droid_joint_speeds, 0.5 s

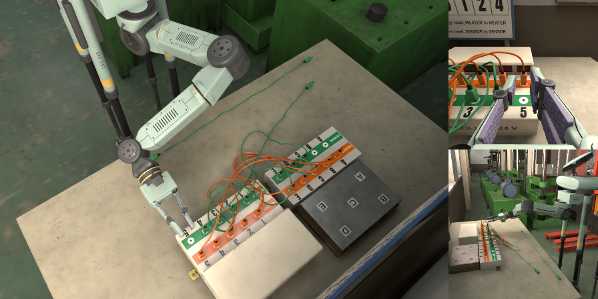R joints -21 108 109 119 -20 -88 65, 815 -238 119, 98 0 -21, 0 -100 0, 21. Torso joints 619. Base. Camera 1114 -344 1009, -41 32 -86, 60 80 1

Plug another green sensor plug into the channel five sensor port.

[-0.25, 0.02, -0.38, 0.24, -0.49, 0.06, 0.03, 0.83, 0.000, 0.000, 0.000, 0.000]
